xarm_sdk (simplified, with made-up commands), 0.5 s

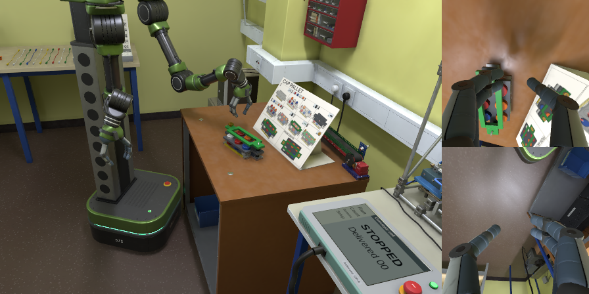R 207 -467 75, 16 0 -99, 55 83 9, 50, tips 0 -34 146, 12 33 146, -12 33 146. L 596 34 117, -4 -3 -100, 69 72 -5, 39, tips 0 28 145, 12 -28 147, -12 -28 146. Base. Camera 854 -1507 826, -19 84 -50, 97 24 4
right.set_servo_cartesian([206.6, -466.8, 74.9, 174.8, 7.4, 145.7])
right.set_gripper_position(337)
right.move_thumb(0.0, -34.0, 145.7)
right.move_index(11.5, 33.1, 146.4)
right.move_middle(-11.5, 33.1, 146.4)
left.set_servo_cartesian([595.5, 34.3, 117.0, -177.2, -0.4, 136.4])
left.set_gripper_position(264)
left.move_thumb(0.0, 28.3, 145.0)
left.move_index(11.5, -27.9, 146.6)
left.move_middle(-11.5, -27.9, 146.4)
base.move(0.0, 0.0, 0.0)

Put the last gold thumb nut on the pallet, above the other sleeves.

right.set_servo_cartesian([206.6, -466.7, 75.0, 174.8, 7.5, 145.7])
right.move_thumb(0.0, -33.9, 145.9)
right.move_index(11.5, 33.4, 146.4)
right.move_middle(-11.5, 33.4, 146.4)
left.set_servo_cartesian([650.2, 173.8, 90.6, -177.8, -0.4, 140.2])
left.set_gripper_position(266)
left.move_thumb(0.0, 28.3, 144.9)
left.move_index(11.5, -28.2, 145.8)
left.move_middle(-11.5, -28.1, 146.3)
base.move(-0.1, 0.1, 0.0)
